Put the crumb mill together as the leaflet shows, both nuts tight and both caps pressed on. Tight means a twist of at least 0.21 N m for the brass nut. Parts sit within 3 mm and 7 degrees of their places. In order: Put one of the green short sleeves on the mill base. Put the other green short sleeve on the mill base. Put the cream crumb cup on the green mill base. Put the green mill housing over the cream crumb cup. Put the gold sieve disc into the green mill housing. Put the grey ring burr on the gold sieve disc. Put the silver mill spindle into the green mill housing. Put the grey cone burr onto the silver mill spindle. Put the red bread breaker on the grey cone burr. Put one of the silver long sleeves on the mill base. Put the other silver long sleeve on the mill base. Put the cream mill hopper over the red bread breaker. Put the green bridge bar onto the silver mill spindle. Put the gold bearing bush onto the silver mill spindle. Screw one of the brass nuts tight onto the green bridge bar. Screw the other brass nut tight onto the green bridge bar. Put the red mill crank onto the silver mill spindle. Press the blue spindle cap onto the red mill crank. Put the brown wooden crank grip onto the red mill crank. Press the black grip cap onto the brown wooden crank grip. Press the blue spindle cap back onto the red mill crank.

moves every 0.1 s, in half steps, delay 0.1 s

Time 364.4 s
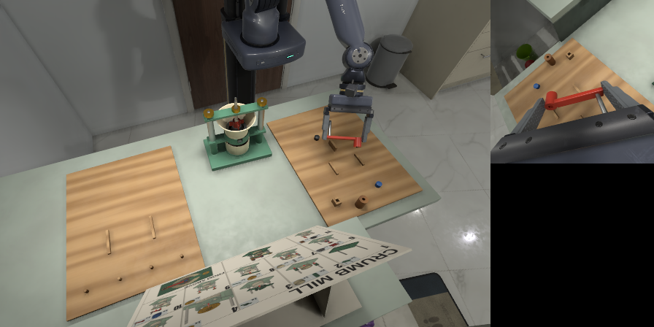C555 R576659379496580441400501509105e549549463

R468458506520492501500
R464458507518492503500
R458458510518492503500
R451458511520494504500
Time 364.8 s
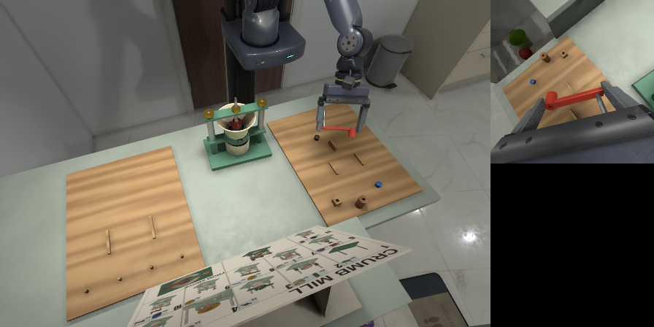C555 R568648381497589454400498503105e540542467

R450458512520494504500
R450456512521492503500
R448456513521492503500
R451456513518494503500
